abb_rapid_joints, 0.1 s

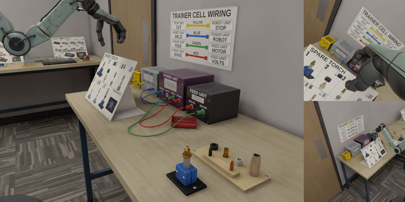R joints -39 28 106 8 -91 -8, 546 440 345, 7 8 -99, 63 77 11, 70, tips 19 11 148, 27 100 150, 5 101 150, -16 101 145. Torso joints 831. Base. Camera 1100 -671 430, -28 91 -32, 96 29 -1
MoveAbsJ [-39.0,27.8,105.7,7.9,-90.8,-8.5], vmax, fine, tool0;
g_MoveTo 69.9;
Set_thumb [19.3,11.4,148.3];
Set_index [27.2,100.1,149.6];
Set_middle [5.1,100.7,149.6];
Set_ring [-16.0,101.0,145.2];
Set_torso [830.5];
Set_base [0.0,0.0,0.0];

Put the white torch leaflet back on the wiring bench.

MoveAbsJ [-39.0,27.8,105.6,7.8,-90.9,-8.5], vmax, fine, tool0;
g_MoveTo 70.3;
Set_thumb [19.3,11.5,148.3];
Set_index [27.2,100.3,149.6];
Set_middle [5.2,100.3,149.6];
Set_ring [-16.0,101.2,145.2];
Set_base [-0.1,0.0,0.0];
